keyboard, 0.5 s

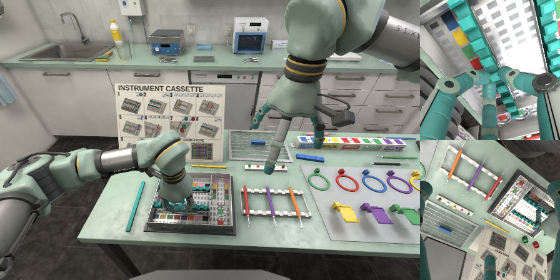R 153 276 314, 0 100 0, -100 0 0, 142, tips 0 -82 147, 71 41 147, -71 41 147. L -88 533 314, 2 100 0, -4 0 100, 7, tips 0 20 147, 8 -4 146, -5 -4 146. Base. Head 0 40. Camera 571, 0 65 76, 100 0 0

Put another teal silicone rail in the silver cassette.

L> f6 q1 x7 middle -1 -1 1
